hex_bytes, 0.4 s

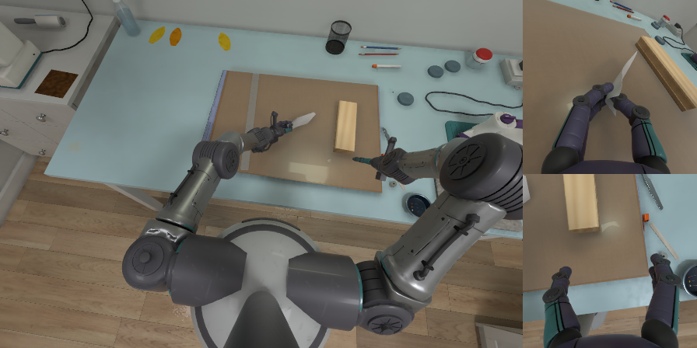R 319 617 282, 10 88 46, 98 0 -22, 83, tips 0 -48 96, 8 47 97, -8 48 97. L 99 711 472, 67 42 61, 74 -34 -58, 0, tips 0 4 98, 8 -2 98, -8 -3 98. Camera 758, 0 93 37, 100 0 0

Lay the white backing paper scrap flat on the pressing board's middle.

8008008008008008000008008008008008008008008008007F47F680C800800800FFF80086E81780079981180079E80F
